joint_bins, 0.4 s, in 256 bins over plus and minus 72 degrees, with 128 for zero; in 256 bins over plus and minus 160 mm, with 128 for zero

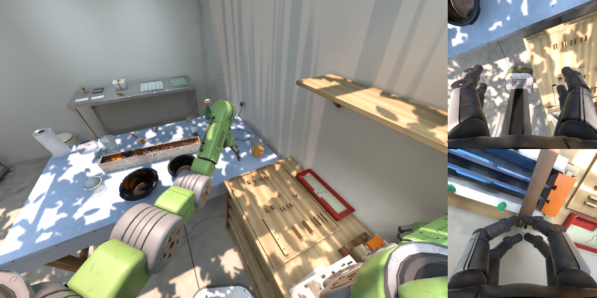R joints 73 29 30 48 129 135 16, 244 -723 165, 0 0 -100, 76 65 -1, 3, tips 18 -13 146, 18 6 145, -18 9 146, -18 -7 144. L joints -23 67 -12 63 107 163 -141, 635 -38 293, 0 0 -100, 0 -100 0, 126, tips 18 74 147, 18 -74 147, -18 -74 147, -18 74 147. Torso joints 832. Base. Camera 117 -9 834, 73 -4 -69, -6 -100 0

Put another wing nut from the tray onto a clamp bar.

128 125 135 128 122 136 123 55 128 122 129 128 139 130 128 137 129 128 118 130 128 128 128 128 128 128 128 255 128 128 128 128 128 128 128 128 128 128 128 128 128 128 128 128
